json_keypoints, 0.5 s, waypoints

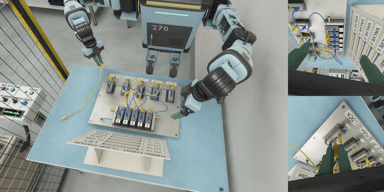R 326 -381 186, 14 22 -97, -84 55 1, 11. L 619 75 340, -9 -37 -93, 97 -25 1, 110. Base. Camera 943 -26 911, -51 -7 -86, -15 99 1
{"right": {"points": [309.6, -407.4, 301.4, 339.4, -389.4, 185.4, 313.1, -372.2, 185.6]}, "left": {"points": [629.8, 119.0, 451.0, 682.0, 58.4, 340.6, 556.6, 91.1, 339.4]}, "base": [0.0, 0.0, 0.000]}

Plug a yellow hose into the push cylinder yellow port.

{"right": {"points": [324.6, -336.5, 264.3, 353.3, -266.2, 170.8, 333.6, -260.8, 171.1]}, "left": {"points": [629.6, 119.0, 451.6, 681.9, 58.4, 341.2, 556.5, 91.1, 339.9]}, "base": [0.0, -0.1, 0.000]}
